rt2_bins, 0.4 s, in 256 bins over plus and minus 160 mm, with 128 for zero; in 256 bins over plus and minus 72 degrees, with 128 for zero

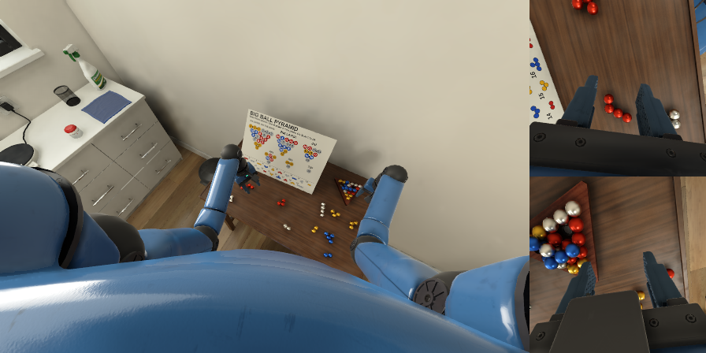R 494 -404 69, 0 0 -100, -49 -87 0, 62. L 458 122 102, -11 -31 -94, -72 68 -14, 49. Base. Head 9 62. Camera 94 9 903, 47 7 -88, 15 -99 0

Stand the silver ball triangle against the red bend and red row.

0 127 126 127 127 128 127 87 113 198 113 146 124 118 123 128 128 128 128 128
